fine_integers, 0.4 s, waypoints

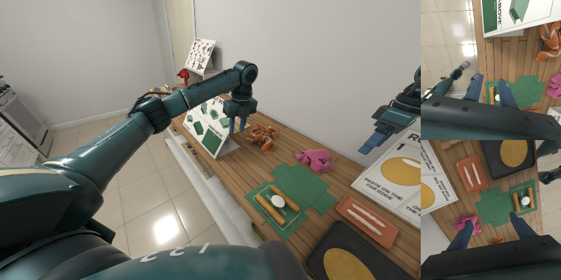R 590 -295 297, -6 4 -100, -77 64 7, 80. L 572 115 259, 0 0 -100, 65 -76 0, 34. Base. Camera 109 33 583, 71 30 -64, 39 -92 0
59036,-29478,29741,13189,-28150,-995,7997,57192,11501,25926,29481,10805,13,3360,0,0,0

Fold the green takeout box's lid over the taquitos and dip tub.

58976,-29454,29794,13196,-28164,-992,7997,57123,11507,25955,29485,10806,21,3360,625,-2625,710
